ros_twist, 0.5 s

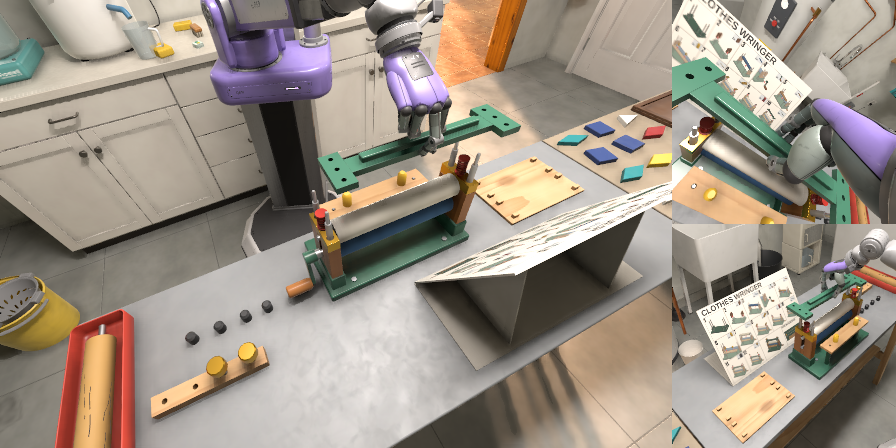R 566 368 287, -1 0 -100, 92 40 -1, 29, tips 18 24 123, 24 69 124, 6 68 122, -8 28 64, -17 31 56. Base. Camera 991 240 586, -65 -4 -76, 2 100 -7

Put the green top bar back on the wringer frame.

twist: {linear: {x: 0.026, y: -0.054, z: -0.039}, angular: {x: 0.00, y: 0.00, z: 0.00}}
gripper: {position: 0.015}
thumb: {thumb_x: -0.004, thumb_y: -0.001, thumb_z: 0.000}
index: {index_x: 0.001, index_y: 0.002, index_z: 0.000}
middle: {middle_x: 0.000, middle_y: 0.002, middle_z: 0.002}
ring: {ring_x: 0.000, ring_y: 0.000, ring_z: 0.000}
little: {little_x: 0.000, little_y: 0.000, little_z: 0.000}
cmd_vel: {linear: {x: 0.000, y: 0.000}, angular: {z: 0.000}}
